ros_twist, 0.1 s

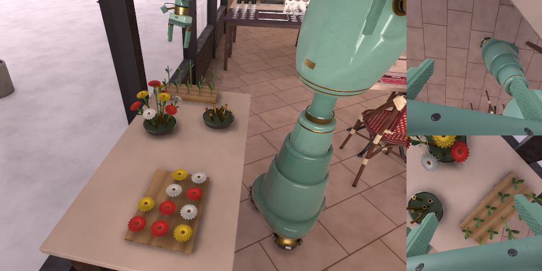R 573 -422 1158, 21 10 -97, 43 -90 0, 110. L 312 386 1394, 0 0 -100, 0 -100 0, 110. Base. Camera 835 741 1551, -25 -73 -63, -95 32 0

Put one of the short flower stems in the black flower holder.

right_twist: {linear: {x: -0.060, y: -0.044, z: 0.010}, angular: {x: -0.19, y: 0.27, z: 0.34}}
right_gripper: {position: 0.110}
left_twist: {linear: {x: 0.000, y: 0.000, z: 0.000}, angular: {x: 0.00, y: 0.00, z: 0.00}}
left_gripper: {position: 0.110}
cmd_vel: {linear: {x: 0.000, y: 0.000}, angular: {z: 0.00}}
